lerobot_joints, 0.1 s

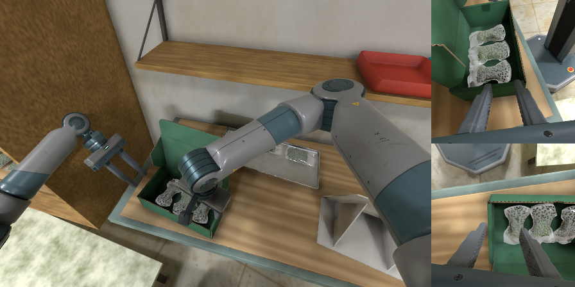R joints 86 9 -104 127 -109 87 -28, 402 26 968, 15 -3 -99, 52 85 5, 61. L joints 34 46 -29 94 96 -101 -81, 522 281 952, -25 -60 -76, -92 40 -1, 40. Torso joints 811. Base. Head 0 46. Camera 136 4 1537, 69 0 -72, 0 -100 0
{"right_j1.pos": 85.6, "right_j2.pos": 8.6, "right_j3.pos": -104.2, "right_j4.pos": 127.0, "right_j5.pos": -109.3, "right_j6.pos": 86.8, "right_j7.pos": -27.7, "right_grip.pos": 47, "left_j1.pos": 34.3, "left_j2.pos": 46.1, "left_j3.pos": -28.7, "left_j4.pos": 93.8, "left_j5.pos": 95.7, "left_j6.pos": -100.6, "left_j7.pos": -81.4, "left_grip.pos": 32, "t1.pos": 811.0, "forward.pos": 0.0, "left.pos": 0.0, "turn_left.pos": 0.0, "pan.pos": -0.1, "tilt.pos": 45.9}

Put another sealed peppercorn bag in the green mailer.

{"right_j1.pos": 83.4, "right_j2.pos": 17.1, "right_j3.pos": -102.9, "right_j4.pos": 133.5, "right_j5.pos": -110.1, "right_j6.pos": 85.6, "right_j7.pos": -18.9, "right_grip.pos": 50, "left_j1.pos": 34.3, "left_j2.pos": 46.1, "left_j3.pos": -28.7, "left_j4.pos": 93.8, "left_j5.pos": 95.7, "left_j6.pos": -100.6, "left_j7.pos": -81.5, "left_grip.pos": 32, "t1.pos": 811.1, "forward.pos": 0.1, "left.pos": 0.0, "turn_left.pos": 0.0, "pan.pos": -0.1, "tilt.pos": 45.9}
